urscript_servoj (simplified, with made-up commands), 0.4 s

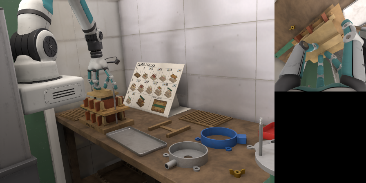R joints -31 19 122 -2 38 -143, 441 223 199, 3 -1 -100, -100 8 -3, 27, tips 0 -22 147, 89 -29 145, 12 17 145, -11 18 145, -90 -29 145. Torso joints 754. Base. Camera -241 -822 423, 65 73 -21, 73 -67 -9
servoj([-0.5385, 0.3300, 2.1362, -0.0304, 0.6547, -2.4974])
rq_move(212)
set_thumb([0.000, -0.022, 0.147])
set_index([0.089, -0.029, 0.145])
set_middle([0.012, 0.017, 0.145])
set_ring([-0.011, 0.018, 0.145])
set_little([-0.090, -0.029, 0.145])
set_torso([0.754])
set_base([0.000, 0.000, 0.0000])

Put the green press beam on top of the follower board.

servoj([-0.5597, 0.3668, 1.9739, -0.0270, 0.7818, -2.4814])
rq_move(174)
set_thumb([0.000, -0.033, 0.147])
set_index([0.110, -0.036, 0.132])
set_middle([0.019, 0.027, 0.146])
set_ring([-0.019, 0.027, 0.146])
set_little([-0.110, -0.036, 0.131])
set_base([0.000, 0.000, 0.0001])
